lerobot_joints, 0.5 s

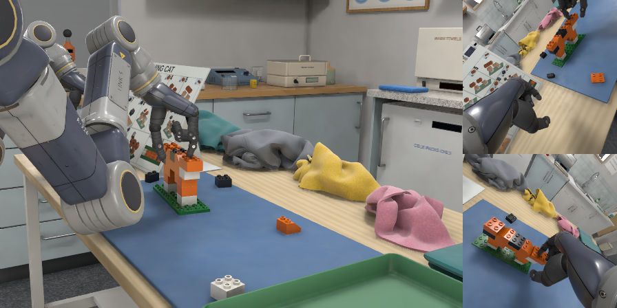R joints -27 41 -28 97 -15 -113 51, 449 61 126, 2 0 -100, 99 -13 2, 24, tips 15 20 125, 15 74 126, 7 43 74, -10 40 66, -21 39 59. L joints 70 34 -24 107 57 -114 -43, 377 391 122, 0 -1 -100, -86 51 -1, 25, tips 15 -19 124, 15 -75 125, 6 -44 74, -10 -40 66, -21 -39 59. Torso joints 534. Base. Camera 44 -829 338, 50 84 -22, 86 -51 2
{"right_j1.pos": -26.9, "right_j2.pos": 41.1, "right_j3.pos": -27.6, "right_j4.pos": 96.9, "right_j5.pos": -15.5, "right_j6.pos": -112.7, "right_j7.pos": 50.6, "right_grip.pos": 25, "right_thumb_x.pos": 14.8, "right_thumb_y.pos": 19.8, "right_thumb_z.pos": 124.8, "right_index_x.pos": 15.2, "right_index_y.pos": 74.0, "right_index_z.pos": 125.8, "right_middle_x.pos": 6.5, "right_middle_y.pos": 43.4, "right_middle_z.pos": 74.5, "right_ring_x.pos": -9.9, "right_ring_y.pos": 40.1, "right_ring_z.pos": 65.8, "right_little_x.pos": -20.9, "right_little_y.pos": 38.7, "right_little_z.pos": 59.3, "left_j1.pos": 69.9, "left_j2.pos": 34.3, "left_j3.pos": -24.1, "left_j4.pos": 106.8, "left_j5.pos": 57.0, "left_j6.pos": -114.2, "left_j7.pos": -42.6, "left_grip.pos": 26, "left_thumb_x.pos": 15.0, "left_thumb_y.pos": -18.8, "left_thumb_z.pos": 124.4, "left_index_x.pos": 15.4, "left_index_y.pos": -74.7, "left_index_z.pos": 125.0, "left_middle_x.pos": 6.0, "left_middle_y.pos": -43.6, "left_middle_z.pos": 74.0, "left_ring_x.pos": -10.0, "left_ring_y.pos": -40.5, "left_ring_z.pos": 66.0, "left_little_x.pos": -21.4, "left_little_y.pos": -39.0, "left_little_z.pos": 59.2, "t1.pos": 534.0, "forward.pos": 0.0, "left.pos": 0.0, "turn_left.pos": 0.0}

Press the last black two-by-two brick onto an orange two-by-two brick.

{"right_j1.pos": -23.6, "right_j2.pos": 42.4, "right_j3.pos": -25.9, "right_j4.pos": 99.4, "right_j5.pos": -11.2, "right_j6.pos": -112.9, "right_j7.pos": 43.1, "right_grip.pos": 25, "right_thumb_x.pos": 14.9, "right_thumb_y.pos": 19.1, "right_thumb_z.pos": 124.8, "right_index_x.pos": 15.3, "right_index_y.pos": 74.1, "right_index_z.pos": 125.6, "right_middle_x.pos": 6.5, "right_middle_y.pos": 43.4, "right_middle_z.pos": 74.6, "right_ring_x.pos": -9.9, "right_ring_y.pos": 40.1, "right_ring_z.pos": 65.8, "right_little_x.pos": -20.6, "right_little_y.pos": 38.6, "right_little_z.pos": 59.2, "left_j1.pos": 69.9, "left_j2.pos": 34.3, "left_j3.pos": -24.1, "left_j4.pos": 107.1, "left_j5.pos": 57.1, "left_j6.pos": -114.3, "left_j7.pos": -42.4, "left_grip.pos": 26, "left_thumb_x.pos": 15.6, "left_thumb_y.pos": -18.7, "left_thumb_z.pos": 124.4, "left_index_x.pos": 15.3, "left_index_y.pos": -74.6, "left_index_z.pos": 125.0, "left_middle_x.pos": 5.8, "left_middle_y.pos": -43.8, "left_middle_z.pos": 73.8, "left_ring_x.pos": -10.0, "left_ring_y.pos": -40.3, "left_ring_z.pos": 65.7, "left_little_x.pos": -21.2, "left_little_y.pos": -39.1, "left_little_z.pos": 59.3, "t1.pos": 534.1, "forward.pos": 0.1, "left.pos": 0.0, "turn_left.pos": 0.0}
